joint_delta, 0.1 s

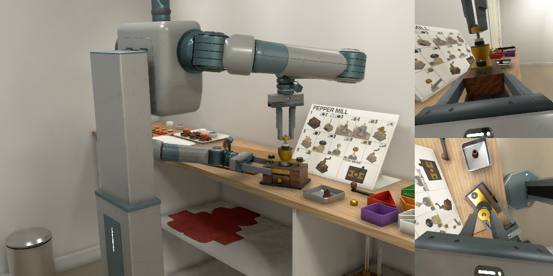R joints 81 34 -93 117 80 -86 -163, 511 -125 190, 0 0 -100, -92 40 0, 35. L joints 7 23 -46 97 109 -22 90, 492 -79 58, 39 -91 -9, -92 -40 0, 100. Torso joints 882. Base. Camera -842 -1400 607, 59 78 -22, 79 -61 -3

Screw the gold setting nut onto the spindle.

R496499498499495503500483 L500501497502495509506490 B500500500
